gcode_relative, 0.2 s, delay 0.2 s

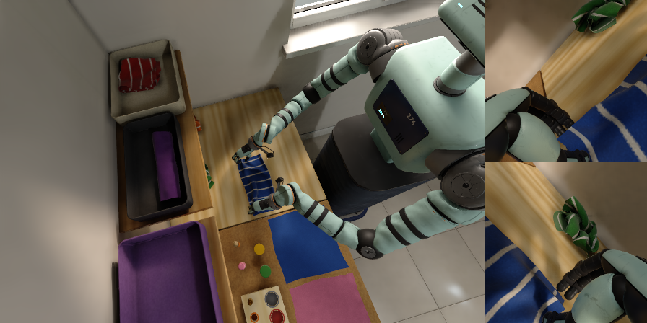R 541 -152 18, 14 1 -99, 99 6 14, 26, tips 13 20 104, 18 59 105, 3 59 105. L 529 87 18, 14 1 -99, -99 -5 -14, 25, tips 13 -20 104, 18 -58 105, 3 -58 105. Base. Camera 569 264 955, -3 -40 -92, -97 22 -7

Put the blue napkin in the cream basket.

T1 G91 G1 X0.0 Y-1.2 Z9.4 A0.1 B0.0 C1.1 S26.3
T2 G91 G1 X-0.6 Y3.6 Z10.2 A0.0 B0.3 C-1.1 S25.5
